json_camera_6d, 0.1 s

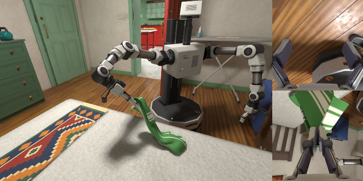R -16 60 743, 73 63 28, -11 -29 95, 3. L 855 231 1083, 3 89 45, -94 18 -28, 96. Camera 1122, -3 -89 -45
{"right": {"position": [-0.016, 0.060, 0.743], "rotation": [-0.679, 0.721, 0.140, -0.114, -0.292, 0.950], "gripper": 0.003}, "left": {"position": [0.855, 0.231, 1.083], "rotation": [0.333, 0.413, -0.848, -0.942, 0.175, -0.285], "gripper": 0.096}}

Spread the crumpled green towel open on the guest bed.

{"right": {"position": [-0.053, 0.083, 0.774], "rotation": [-0.630, 0.769, 0.112, -0.108, -0.229, 0.967], "gripper": 0.000}, "left": {"position": [0.855, 0.231, 1.083], "rotation": [0.333, 0.413, -0.848, -0.942, 0.175, -0.285], "gripper": 0.096}}
